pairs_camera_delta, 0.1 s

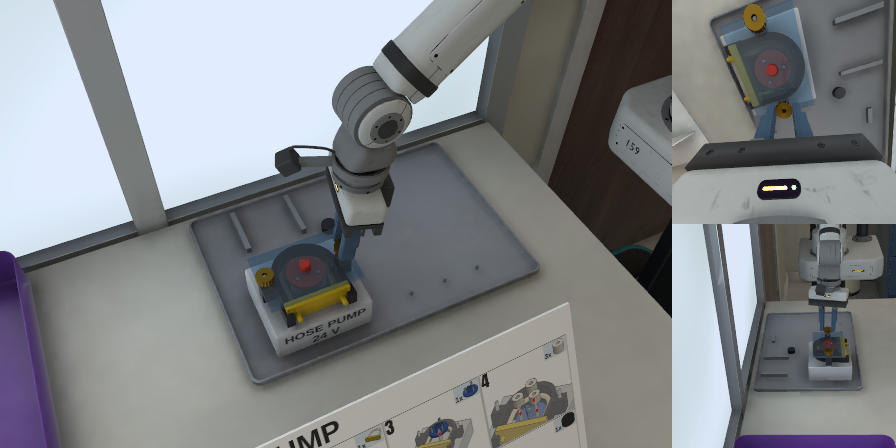R 11 24 887, -13 67 73, -22 -74 64, 23. Camera 794, -1 -66 -75

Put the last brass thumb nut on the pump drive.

position x=+0 y=+0 z=+0 grip=-8
